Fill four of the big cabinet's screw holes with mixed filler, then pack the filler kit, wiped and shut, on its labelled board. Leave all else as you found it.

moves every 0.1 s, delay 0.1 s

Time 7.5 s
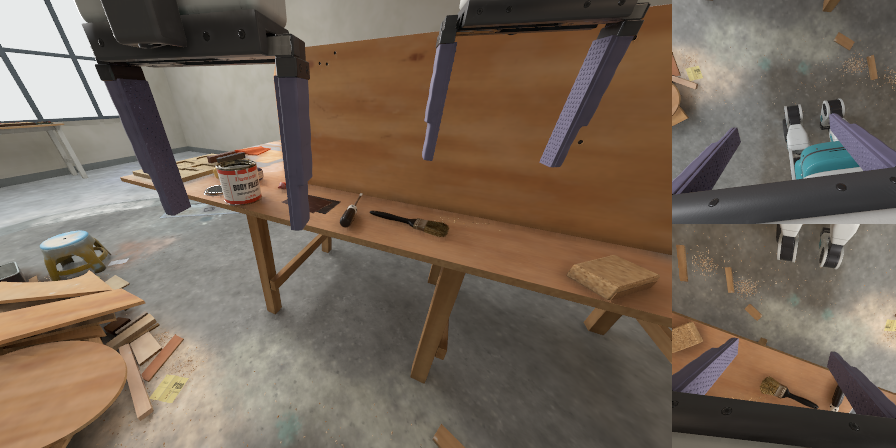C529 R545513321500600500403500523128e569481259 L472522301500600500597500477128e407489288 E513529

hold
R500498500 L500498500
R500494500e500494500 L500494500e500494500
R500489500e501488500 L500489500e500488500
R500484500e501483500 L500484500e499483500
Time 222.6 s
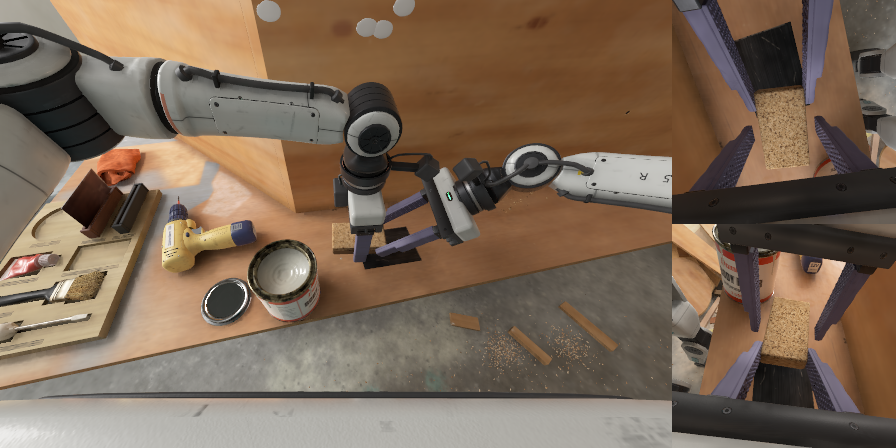C552 R519593320427569503496491599061e622525270 L509594320502600509504509401087e433518305 E500551

L500500500500500500460
hold
hold
L500500500500500500460
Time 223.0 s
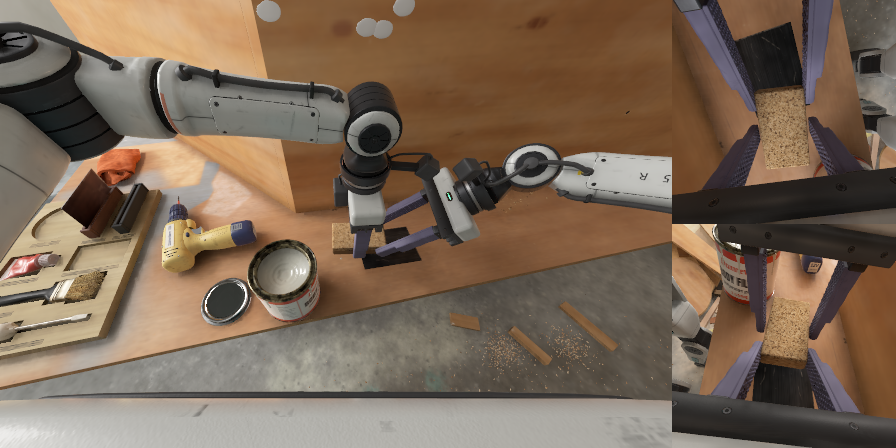C552 R519593320427569503496491599061e622525270 L509594320502600509504509401062e433517305 E500551

L500500500500500500490
L500500500500500500490
L500500500500500500490
hold
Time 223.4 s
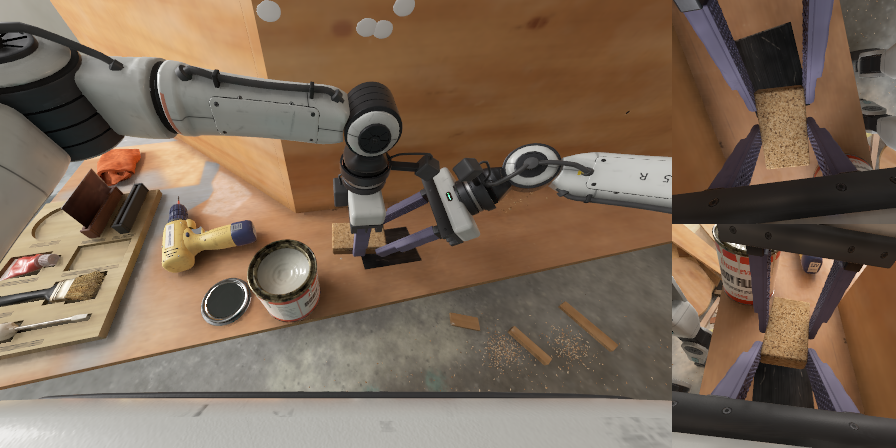C552 R519593320427569503496491599061e622525270 L509594320502600509504509401062e433517305 E500551

hold
hold
hold
R500500500500500501540
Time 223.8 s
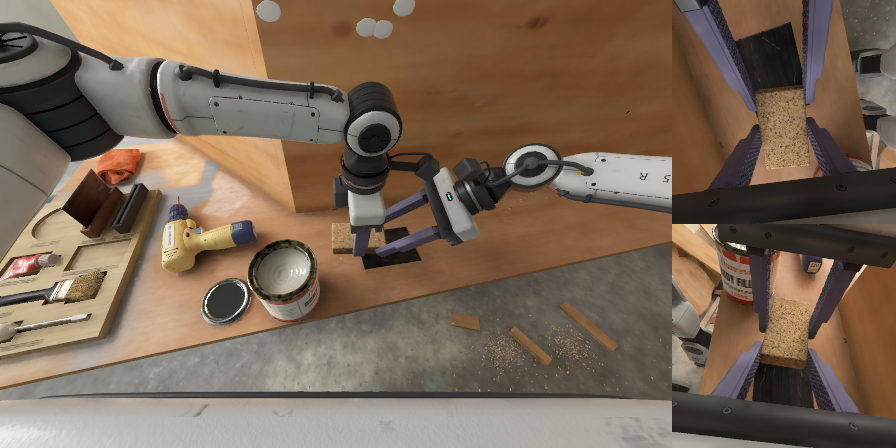C552 R519593320427569503496491599061e622525270 L509594320502600509504509401062e433517305 E500551

R500500500500500501540
R500500500500500500540
R500500500500500500540
R500500500500500500533
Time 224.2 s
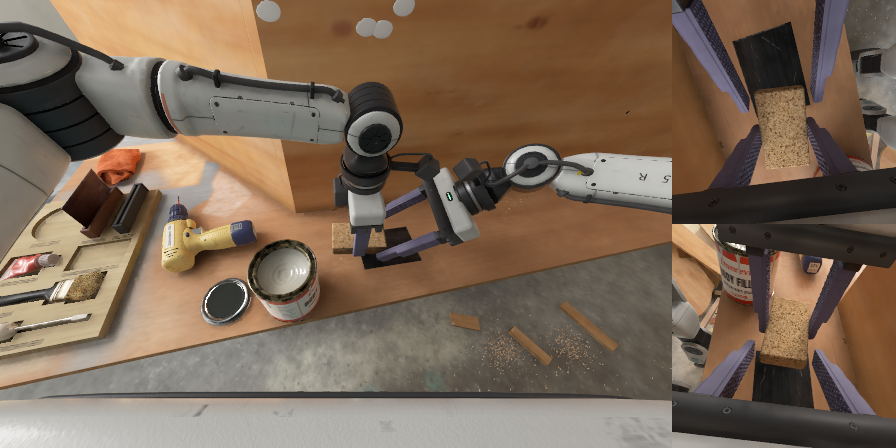C552 R519593320427568503496491599093e622525270 L509594320502600509504509401062e433517305 E500551

hold
hold
hold
hold
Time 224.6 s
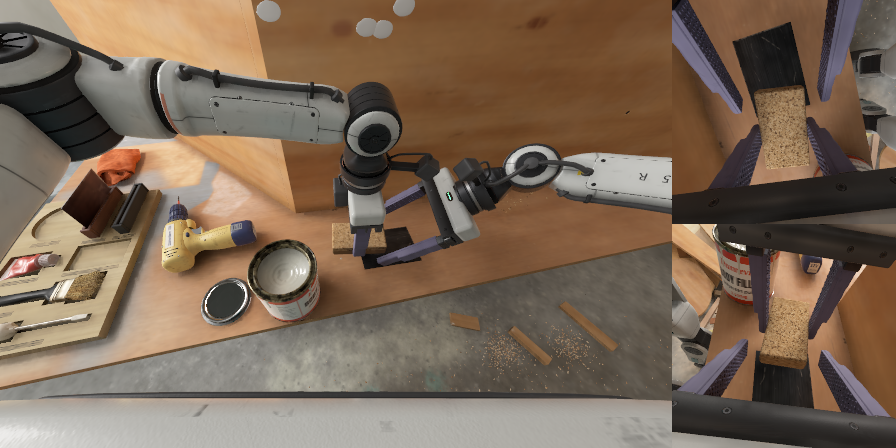C552 R519593320427568503496491599107e622525270 L509594320502600509504509401062e433518305 E500551

hold
hold
hold
hold
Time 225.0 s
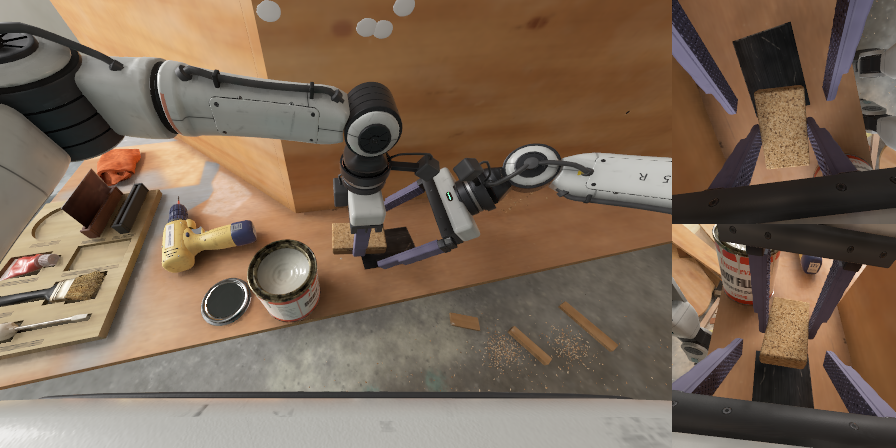C552 R519593320427568503496491599116e622525270 L509594320502600509504509401062e433518305 E500551

hold
R503497500
R509491500
R516486500500500498500 L496499501
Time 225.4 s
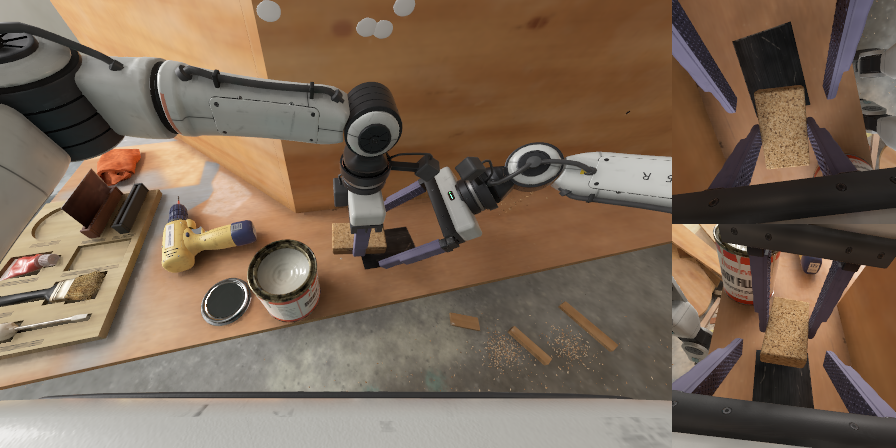C552 R520592320427568503496491599116e622525269 L509594320502600509504509401062e433517305 E500551

R522483500500499493500 L488497502
R518489501500498486500 L475493505e479494497
R508503504500498478500 L462490509499499500500e466493494
R501512506500498473500 L453489511499498500500e460494491
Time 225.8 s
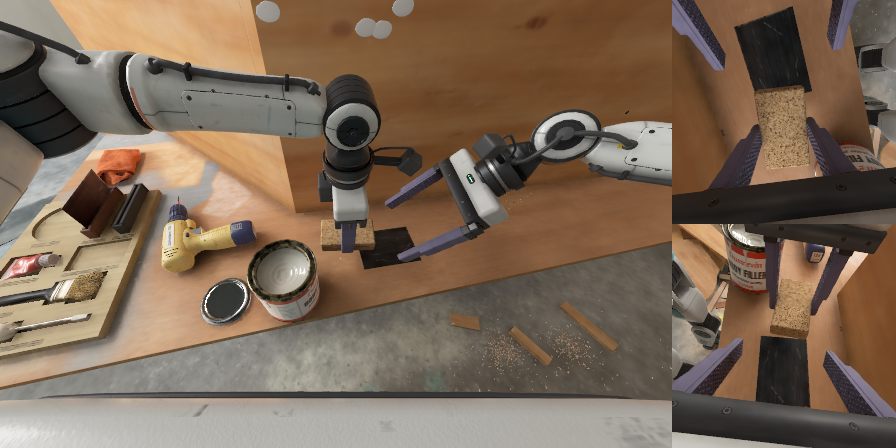C552 R528587320438579502493492599116e623521267 L501592322502600510505509401062e427516304 E500551

R499514507500497472500e458464538 L450490511499498501500e458496488
R500512506500497472500 L449491510498498501500e460498486
R501511505500498472500 L449493509e460499483
R501509505501498476500 L449496507499499501500e461501481
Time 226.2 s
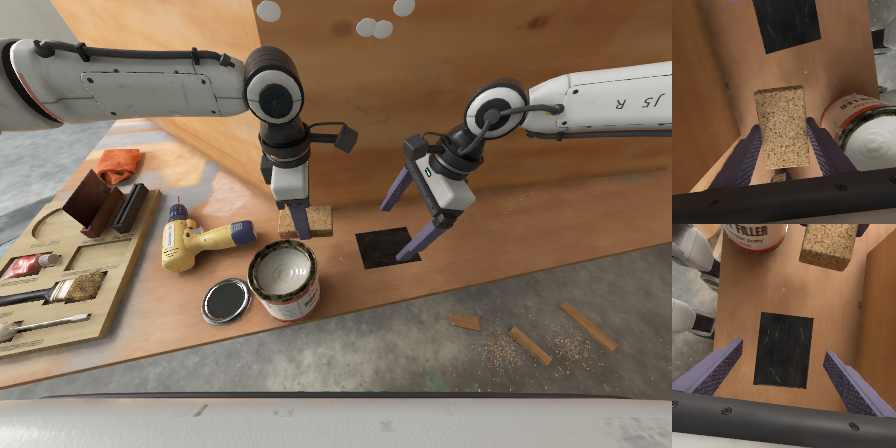C552 R528593323477597500486497599116e606506282 L479588327502600507508507401062e408515299 E500551

R500506504501498483500 L449498506499498501500e462503479
R501503502500499490500 L448499505499498501500e464503477
R501501500500499496500 L448500505499498501500e467504476
L449499504499498500500e470505475
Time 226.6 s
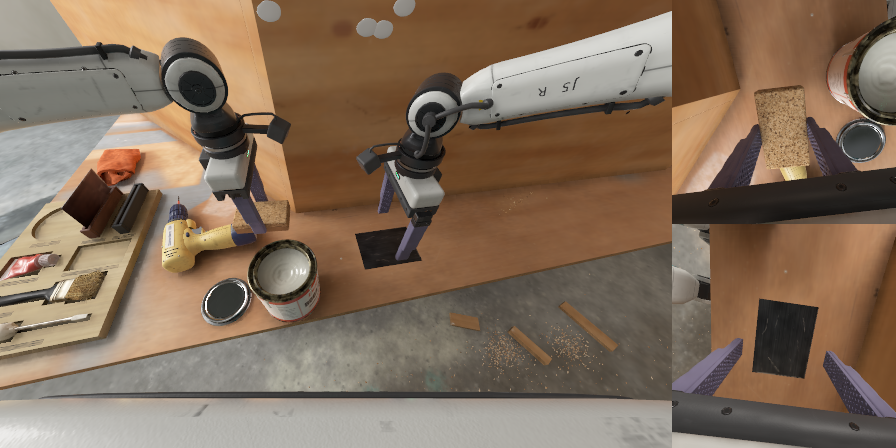C552 R528595325499600500484500599116e590499291 L455587330501600506510506401062e391516289 E500551

R500500500500500500500 L449499502499498500500e472505474
L448500500499498501500e474505473
L447501498e477506473
L448500497499499501500e478505471
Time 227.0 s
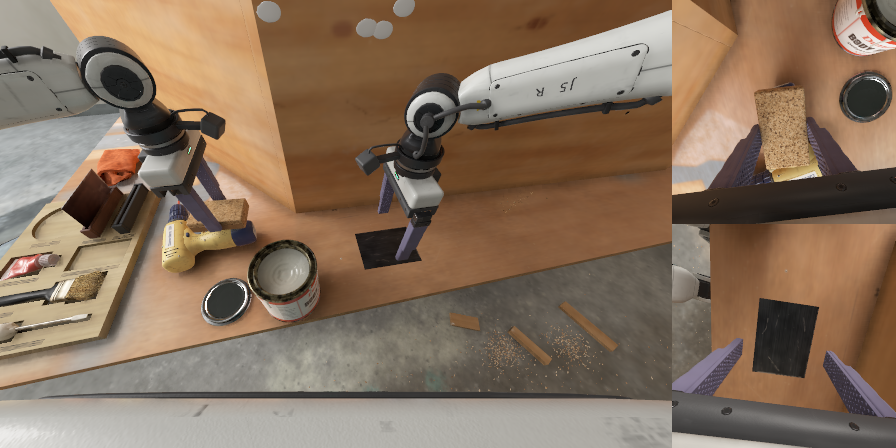C552 R528596325500600500484500599116e589499291 L432587330501600505512505401062e378518277 E500551

L448499495499498501500
L448500493499498501500
L449500493499498501500
L449500492499498501500
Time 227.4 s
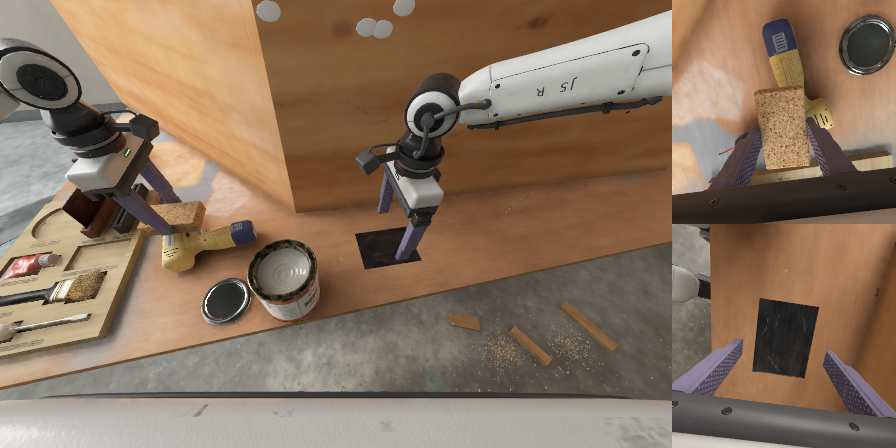C552 R528595324499600500484500599116e589499291 L409587328501600503515503401062e368521264 E500551

L449500491499498500500
L448500490
L449500489499499501500
L450500487498498501500
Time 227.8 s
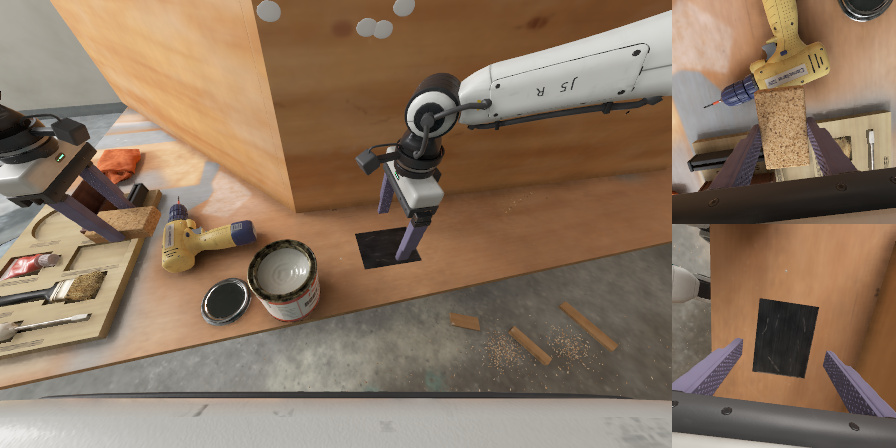C552 R528595324499600500484500599116e589499291 L385587324501600502517502401062e363525252 E500551

L451500486498498501500
L459506489
L473516493500499501500
L486520496
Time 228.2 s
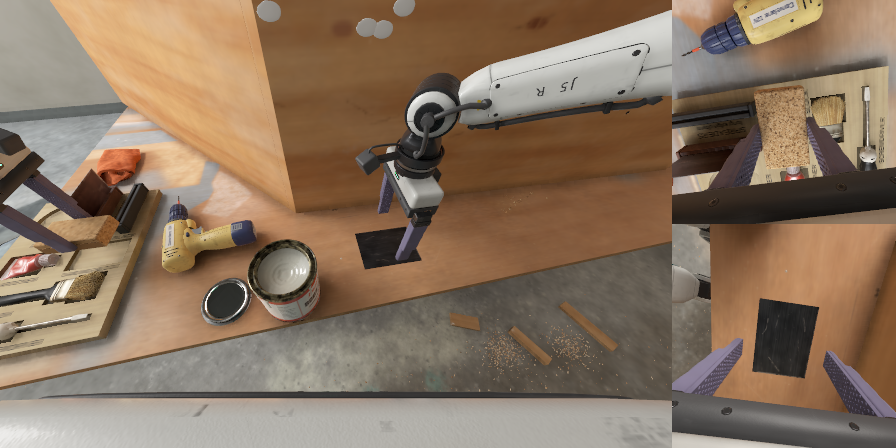C552 R528595325499600500484500599116e589499291 L366589319501600500519500402062e361527245 E500551

L495517499
L499511500
hold
hold
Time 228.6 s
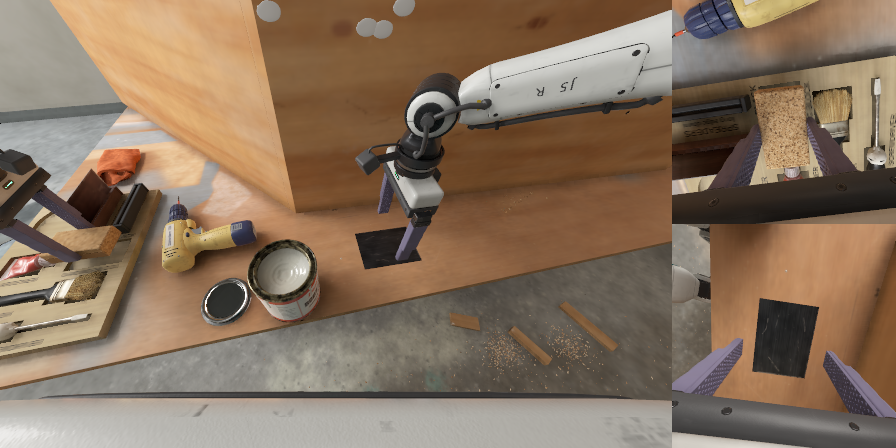C552 R528595324500600500484500599116e589499291 L363596318500600500520500402062e360528243 E500551

hold
hold
R499517499 L501505500
R499532499500501500500 L502510500
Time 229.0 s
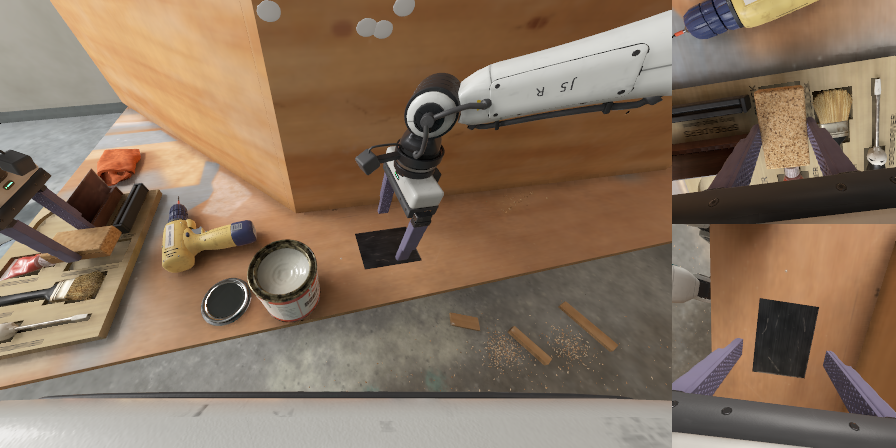C552 R528596325499600500484500599116e589499291 L364596318500600500520500402062e360529243 E500551

R500531499 L502513501
R500521500 L501513500
R500513500 L500512500
R500507500 L500509500
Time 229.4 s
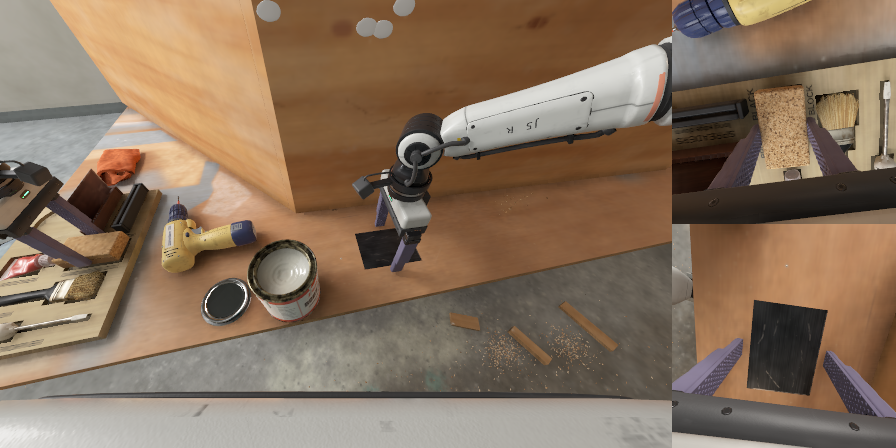C552 R528608324500600500484500599116e587505294 L364601318500600500520500402062e360529243 E500551

R500503500 L500507499
L500508499
hold
hold
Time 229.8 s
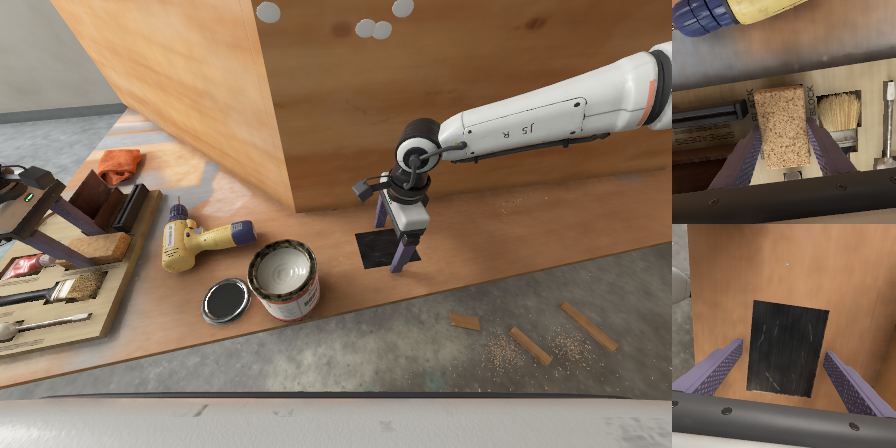C551 R528609324499600500485500599115e587506295 L364602319500600502520502402061e360530243 E500551

L500505499
L500502499
L499502500
L498502501
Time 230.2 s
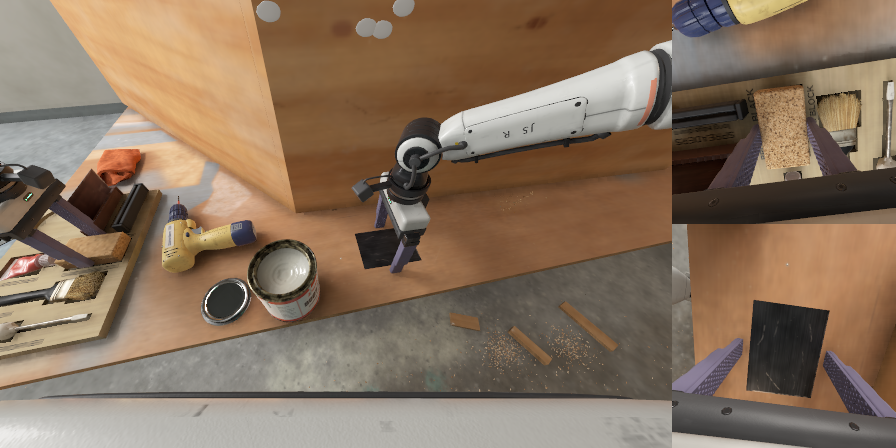C552 R528609324500600500484500599115e587506295 L364602319500600501520501402061e360529243 E500551

L497502500
L498502498
L500502496
L502502496
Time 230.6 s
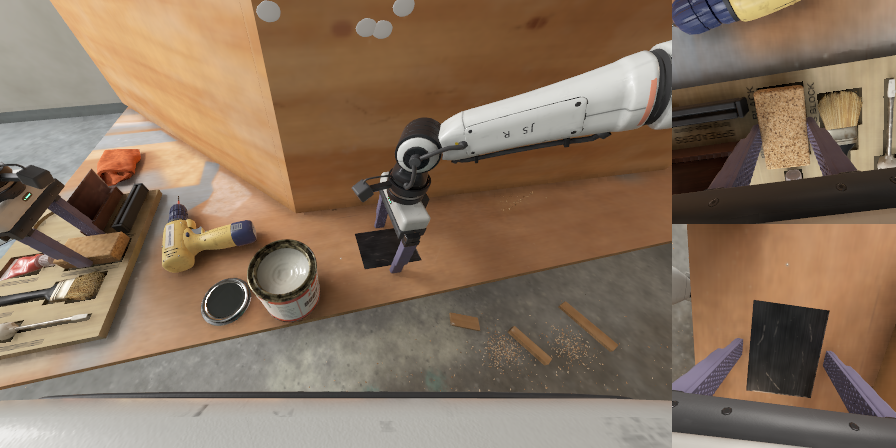C552 R528609324500600500484500599115e587506295 L363602319500600501519501402061e360529243 E500551

L503502497
L503501498
L503500499
L503500500
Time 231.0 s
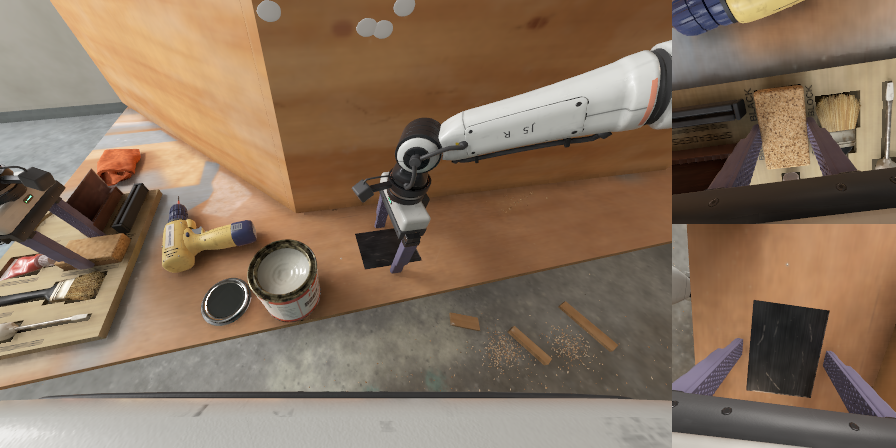C552 R528609324500600500484500599115e587506295 L364602318500600501520501402061e360530242 E500551

L503500501
L503500502
Re501501500 L503500503e501495505
L502499504e501495505
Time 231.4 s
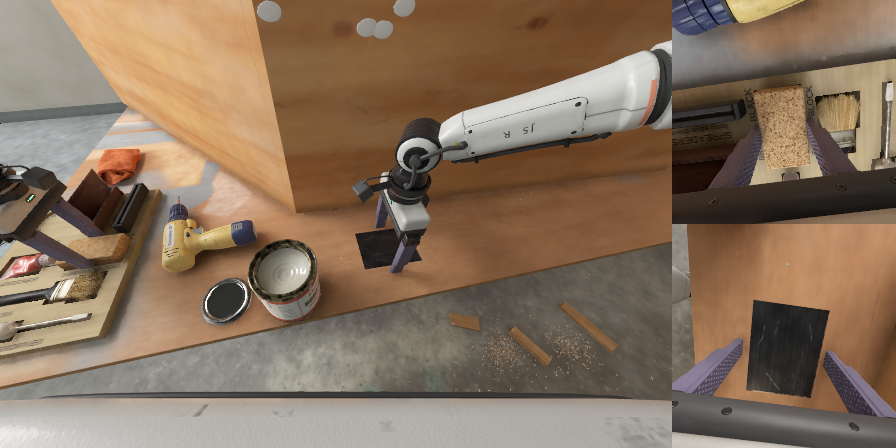C552 R528609324500600500485500599115e587506295 L364603318499600500520500402061e361530243 E500551

L501498504
L500499503
L499499502
L498500501
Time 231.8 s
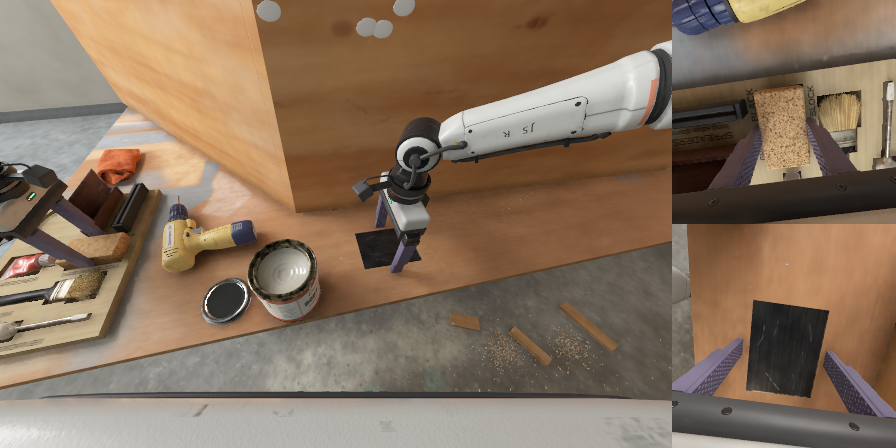C551 R528609324500600500484500599116e587506295 L364602319500600499520499402061e361528244 E500551

L499501501
L502502500
L502503500500500500500
L501503500
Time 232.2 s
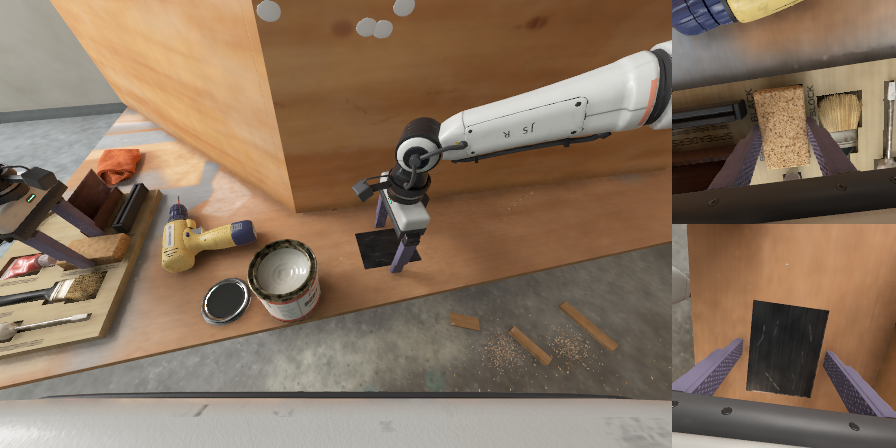C552 R528609324500600500484500599116e587506295 L364603318500600500520500402061e361528244 E500551

L501502500
hold
hold
R500502500500500500494
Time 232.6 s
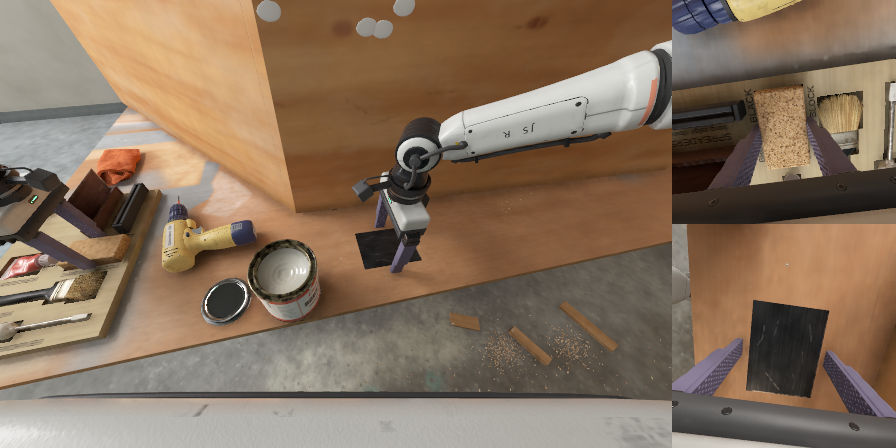C552 R528609324500600500484500599116e587506295 L364604318500600500520500402061e361528244 E500551

R500501500
hold
hold
hold
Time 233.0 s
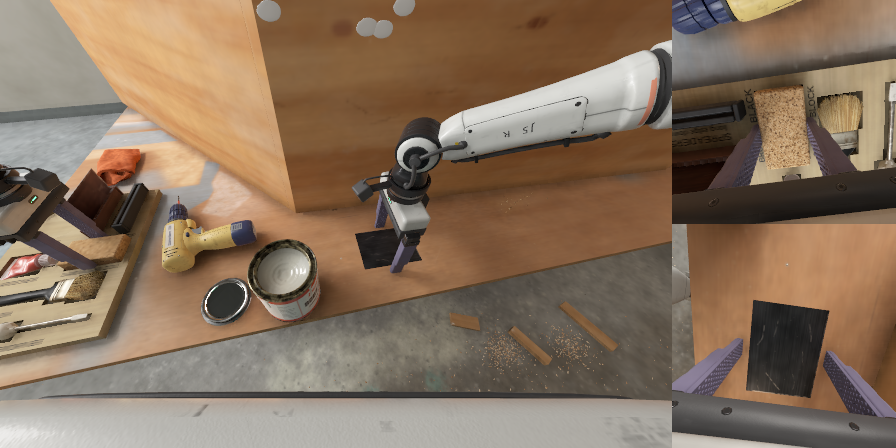C552 R528609324500600500484500599110e587506295 L364604318500600500520500402061e361528244 E500551

R500501500500500500494
hold
R500501500500500500494
hold
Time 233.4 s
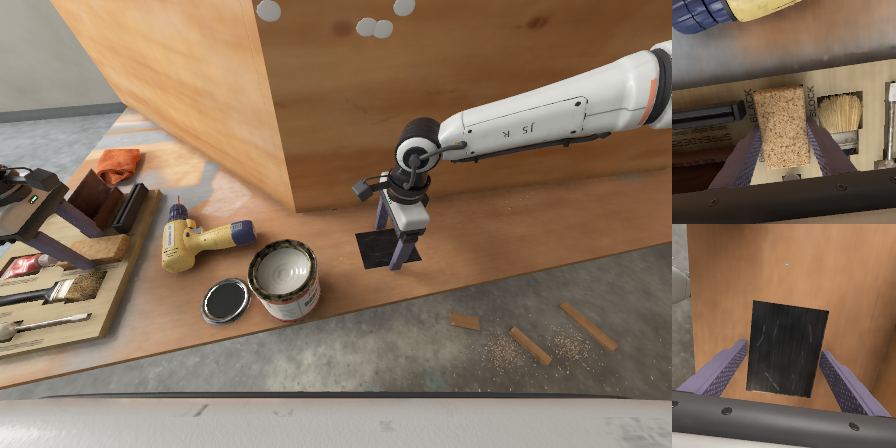C552 R528609324500600500484500599100e587506295 L364604318500600500520500402061e361528244 E500551

R500501500500500500494
hold
hold
hold
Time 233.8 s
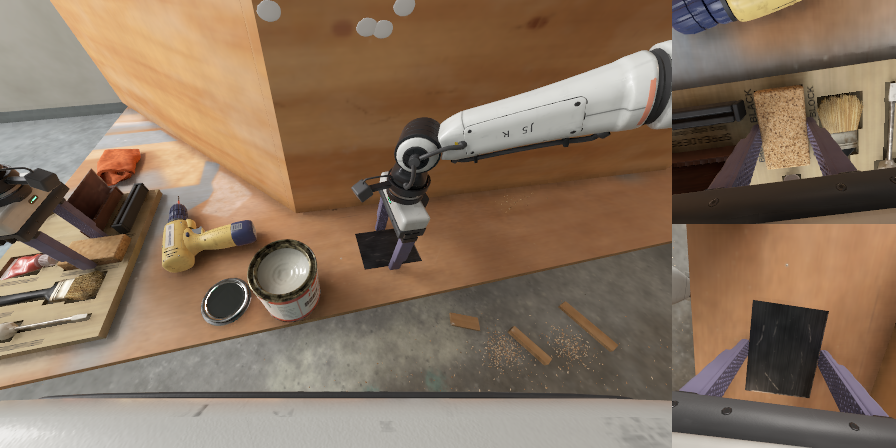C552 R528609324500600500484500599099e587506295 L364604318500600500520500402061e361528244 E500551

hold
L500501500500501500515
L500501501500501500511
hold
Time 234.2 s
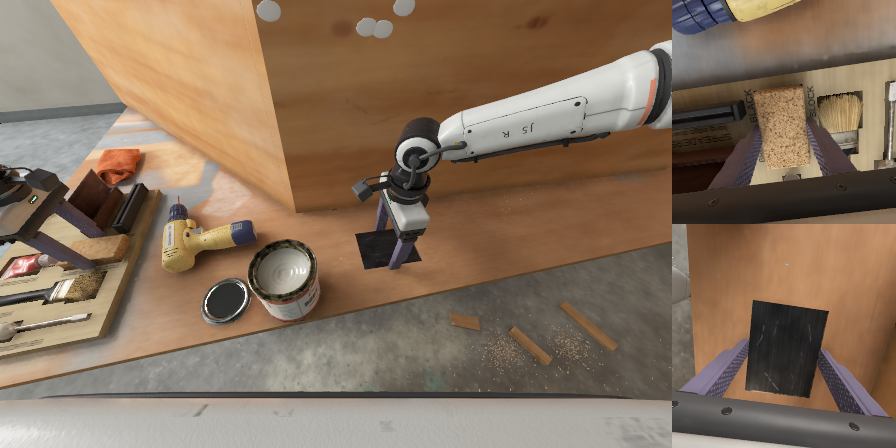C552 R528609324500600500484500599099e587506295 L364604318500600500520500402061e361528244 E500551

hold
L500500500
hold
hold
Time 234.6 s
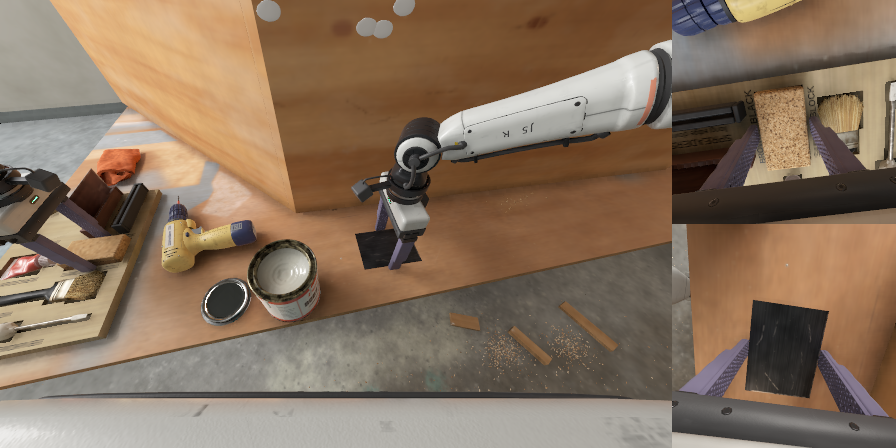C552 R528609324500600500484500599099e587506295 L364604318500600500519500402072e361528244 E500551

L500500500
hold
hold
L500494500
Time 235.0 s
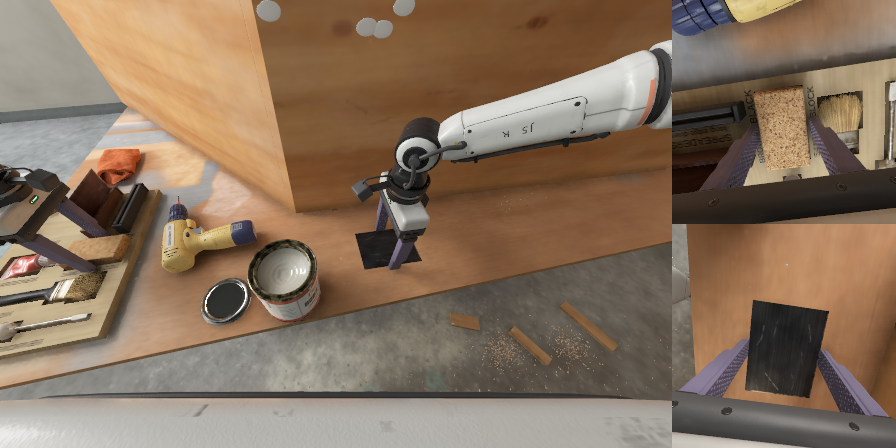C552 R528609324500600500484500599099e587506295 L364604318500600500519500402072e361528244 E500551

L500482500
L500475500
L500476500
L500483500
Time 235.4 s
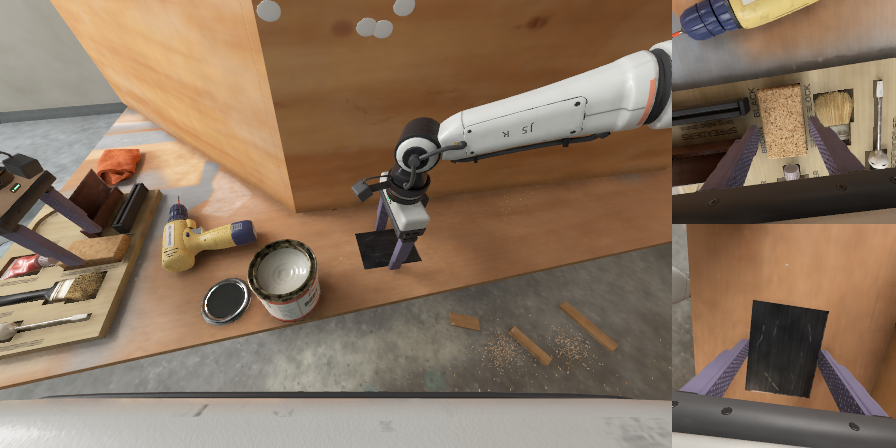C552 R528609324500600500484500599099e587506295 L364596318500600500520500402072e360528243 E500551

L500492501
hold
hold
hold
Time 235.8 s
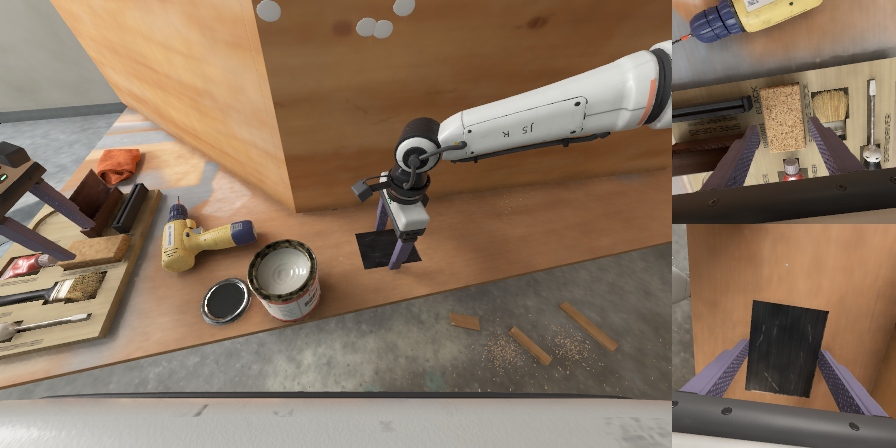C552 R528609324500600500484500599099e587506295 L364592318500600500519500402072e361527243 E500551

Re504505500
Re510516501
Re514524501
Re513527501
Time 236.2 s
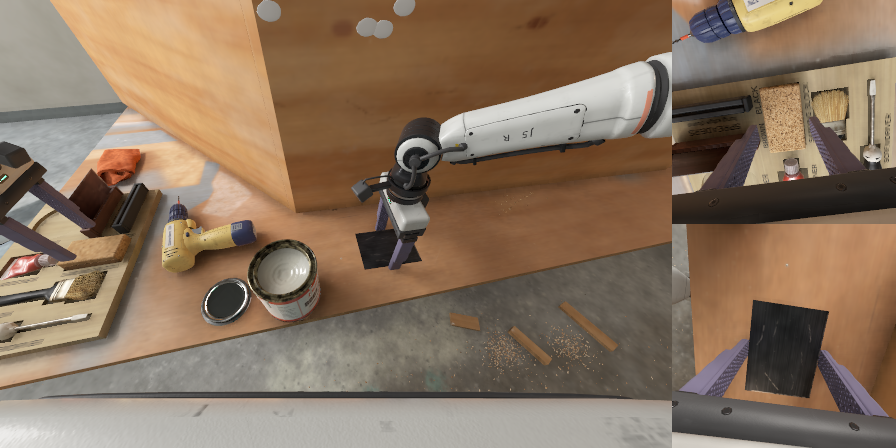C552 R528609324500600500484500599099e589509295 L364593318500600500519500402072e361527243 E500551

Re513530500
Re510529500
Re508527499
R500497500e508526498 L503499500500498499460
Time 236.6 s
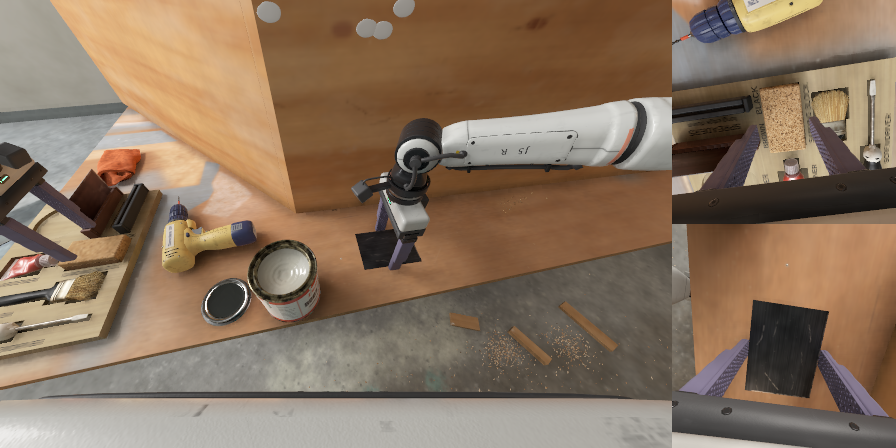C552 R528609324500600500484500599099e594521295 L364593318500600500519500402072e360527243 E500551

R500487500e505513498 L510495500499495496460
R497475501500501501500 L520491499498490493460
R490464501501504503500 L532484498497483488500
R480458501501509505500 L542478497497478484477
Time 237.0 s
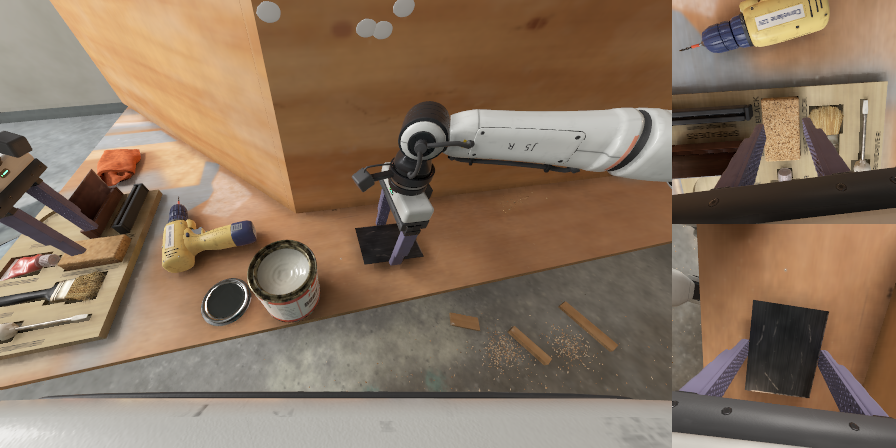C552 R527601324499600500486500599099e596527294 L371590318508600498531496405042e361527244 E500551

R468461500502514508500 L547477497496475482500
R459465501502517510500 L547476498496475481500
R456466502503518512500 L547475499496475481500
R456465503503519512500 L548475499496475481500
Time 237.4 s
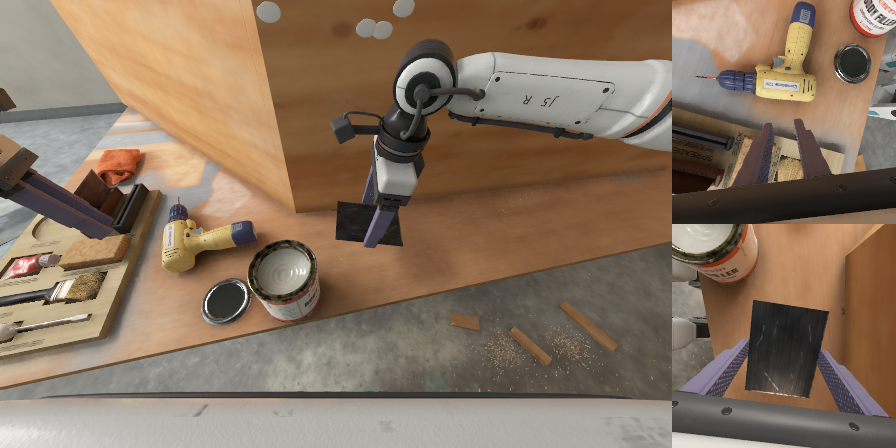C552 R512584325486599505509496600099e593520296 L391579317535594501561478424030e360527243 E500551

R458465502503519512500 L548475499496475481500
R457467502502519512500e484483503 L547475500496475481500
R456470502501519513500e480485504 L545475501496476482500
R455474503500520514500 L539477501496479484500
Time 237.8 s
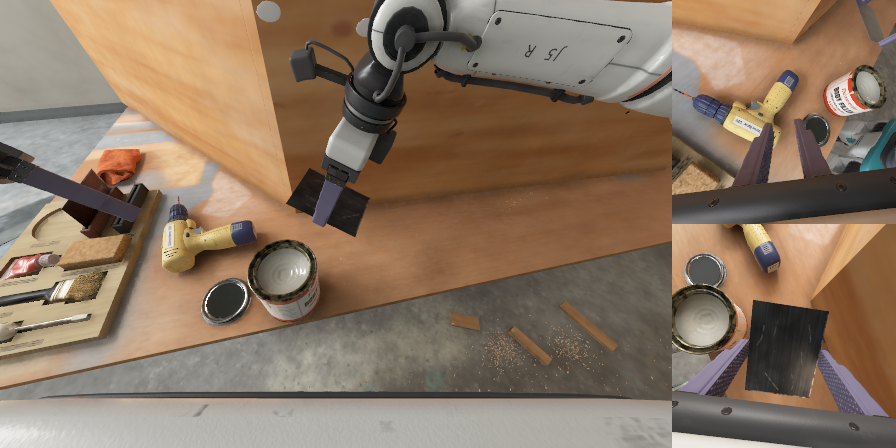C552 R492569326472595515539497592099e585514298 L413568317556581514576455453030e359528236 E500551

R454483502497520516500 L528483501498485487500
R451492501493521518500 L516490501499491492500
R449500501490521521500 L506496501
R448507501489521523500 L502499501500499499500
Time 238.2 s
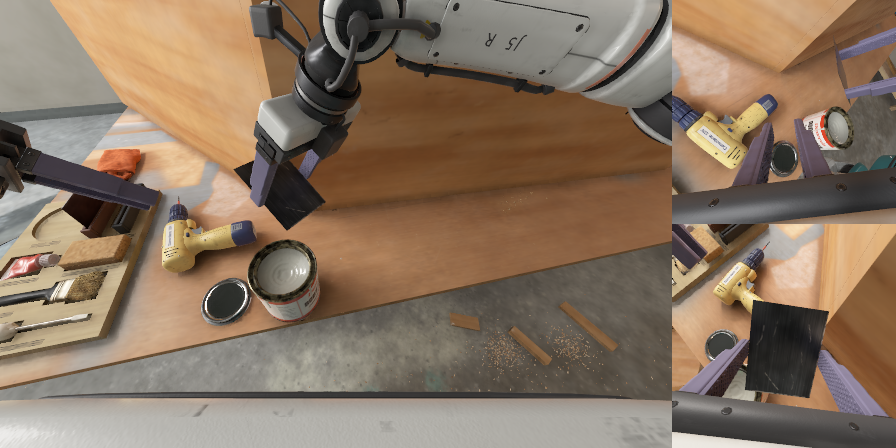C552 R471563327455587520565516575099e576513301 L423561317564573523576442470030e359530231 E500551

R447511501488522524500
R447512502487522525500
R448512502487522525500
R455510501488519522500
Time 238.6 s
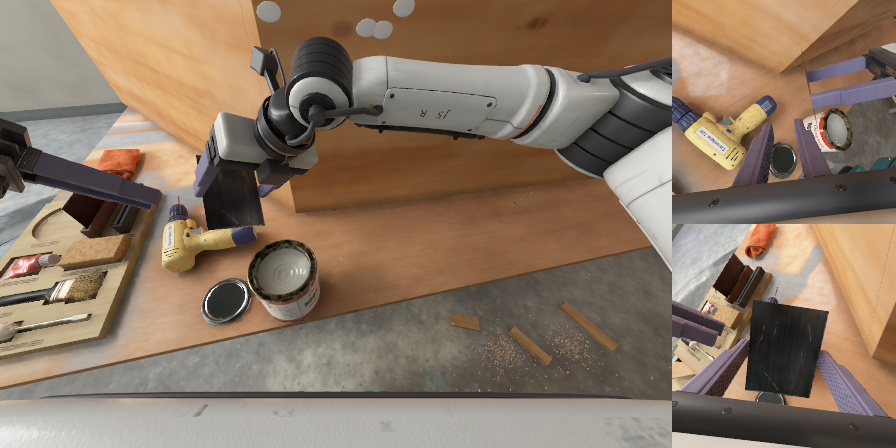C552 R447567328433570524572554544099e568523304 L423561317565573524576442471030e359530231 E500551

R467507501491513516500e485524501
R480504501495508510500e489515500 Le500501499
R492503500498504504500
hold
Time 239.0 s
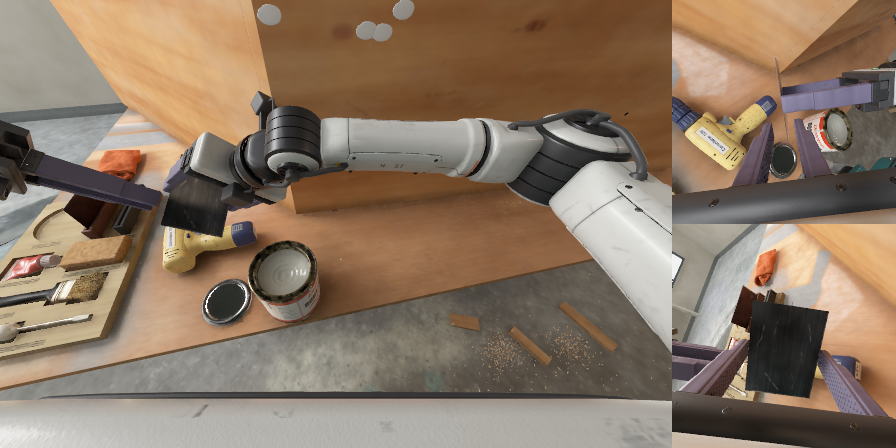C552 R434570328424558529565572524099e561533305 L423562317565573524576442470030e359529231 E500551

L500499500
hold
hold
hold
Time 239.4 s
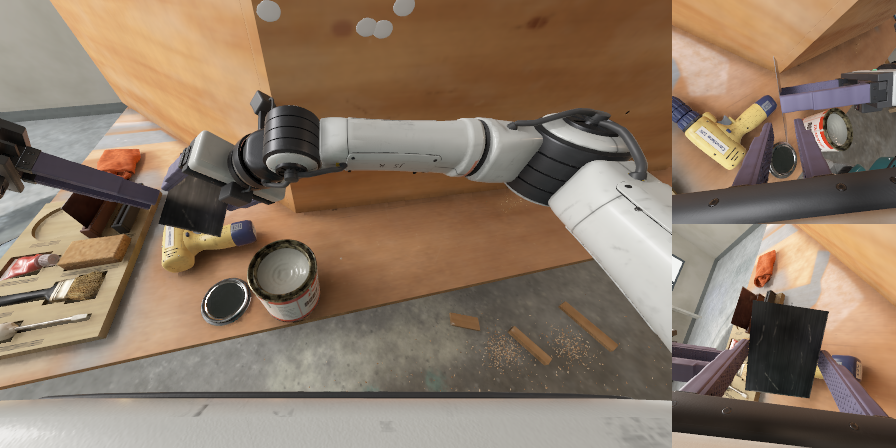C552 R434570328424558530565573523099e561534305 L423561317565572524576442470030e359530231 E500551

R501501500
hold
hold
L507507502
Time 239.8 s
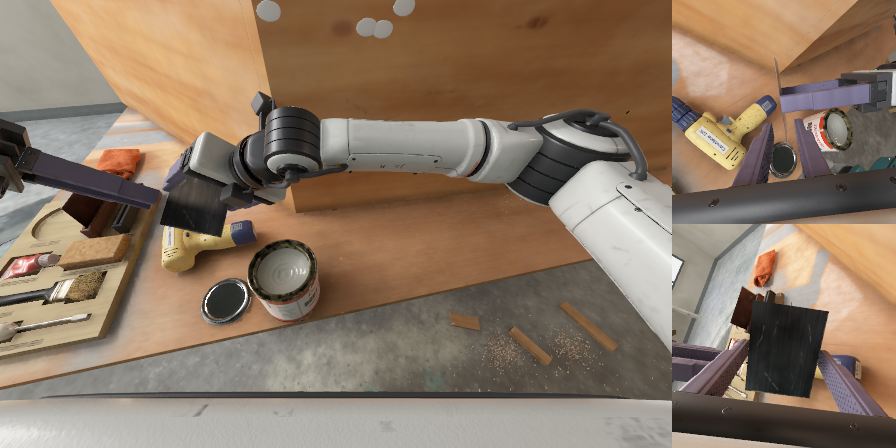C552 R435570328424558530565572523099e561534305 L423561317565572523576442470030e359530231 E500551

L513514503501500499500
L514515504
L511513504
L508509503
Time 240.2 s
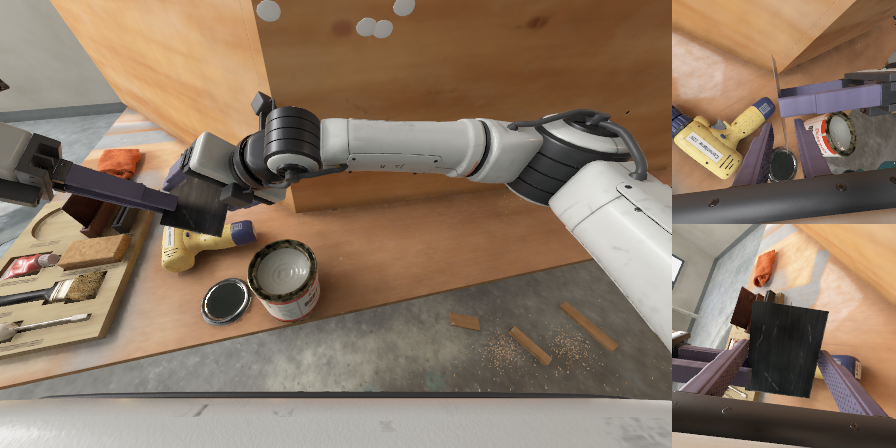C552 R435570328424558530565572523099e561534305 L428567318565572524575442470030e359530232 E500551

L505505502
L502503501
hold
L500500500
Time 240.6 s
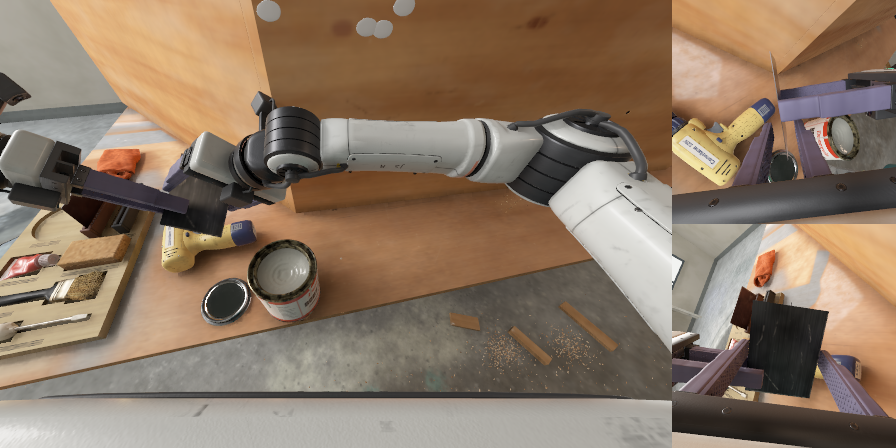C552 R435570328424558530565572523099e561534305 L430569319565572524575441470030e359530233 E500551

hold
L500499500500500500470
hold
L500500500
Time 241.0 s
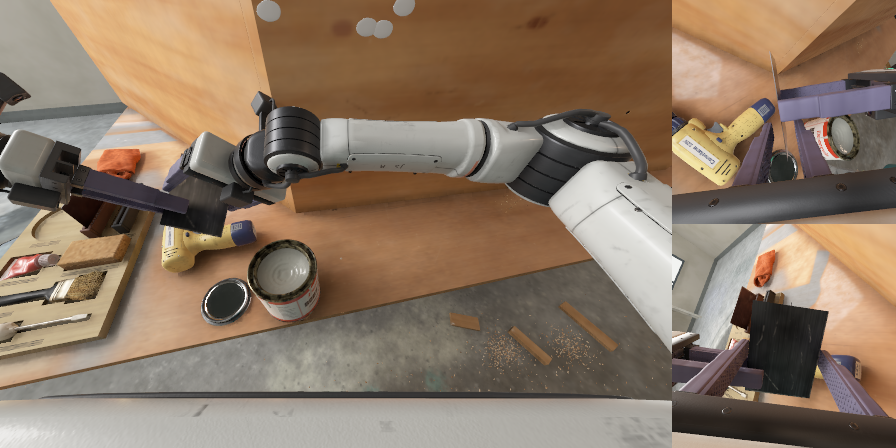C552 R435570328424558530565572523099e561534305 L430569319565572524575441470030e359530233 E500551

hold
hold
hold
hold
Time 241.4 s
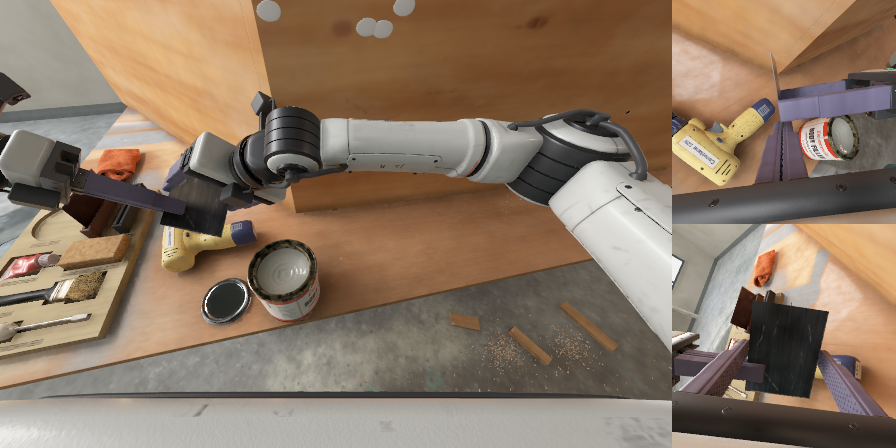C552 R435570328424558530565572523099e561534305 L430569319565572524575441470000e359530233 E500551

hold
R500500500500500500519
hold
hold
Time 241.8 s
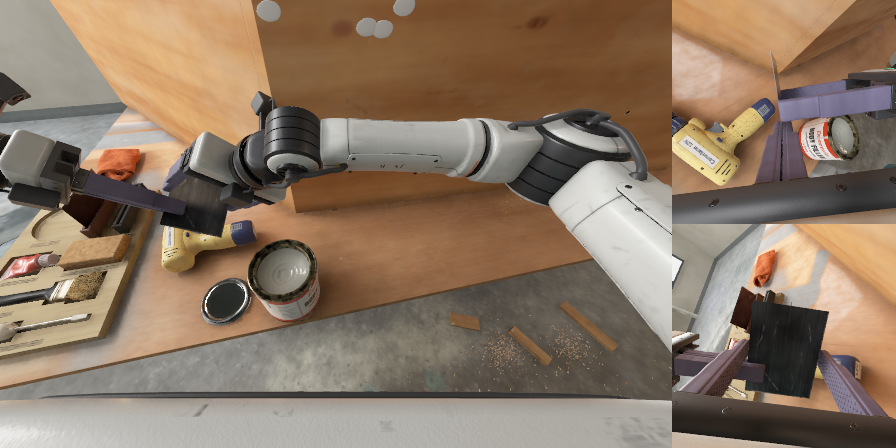C552 R435570328424558530565572523099e561534305 L430569319565572524575441470000e359530233 E500551

hold
hold
hold
hold
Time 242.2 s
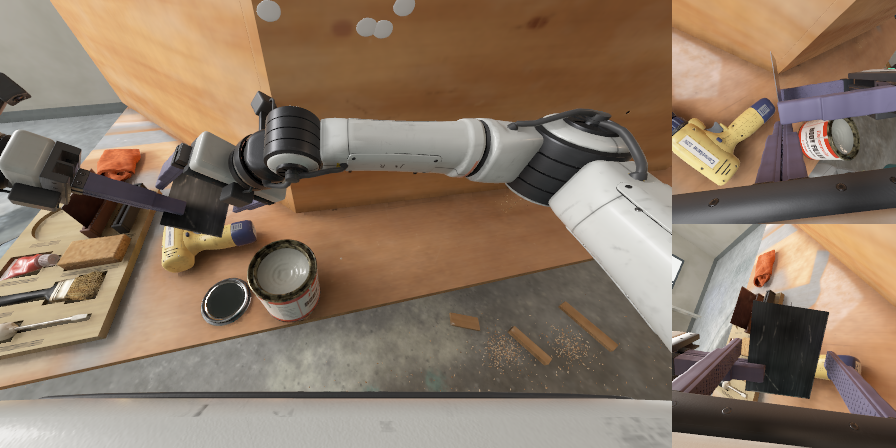C552 R435570328424558530565572523118e561534305 L430569319565572524575441470000e359530233 E500551

hold
hold
hold
R501499500
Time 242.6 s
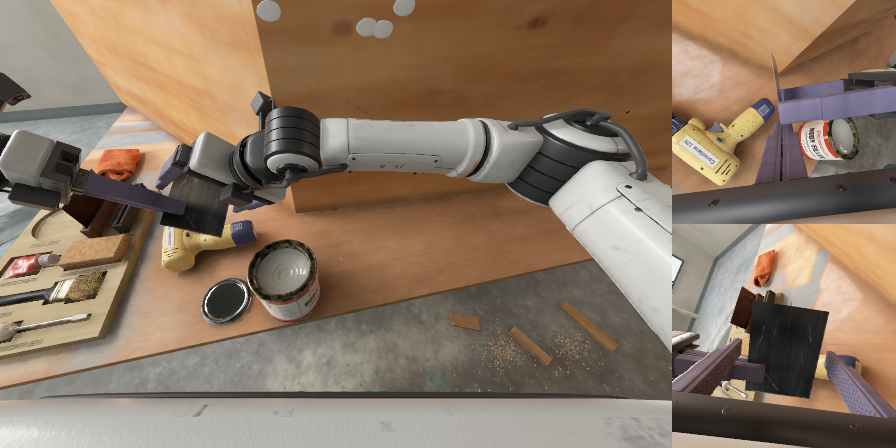C552 R435570328424558530565572523118e561534305 L430569319565572524575441470000e359530233 E500551

R504497499
R514490495501500501500 L496500502499499502500
R529481490501499502500 L488499504498498504500
R541477488503496503500e547493493 L477498509496496507500
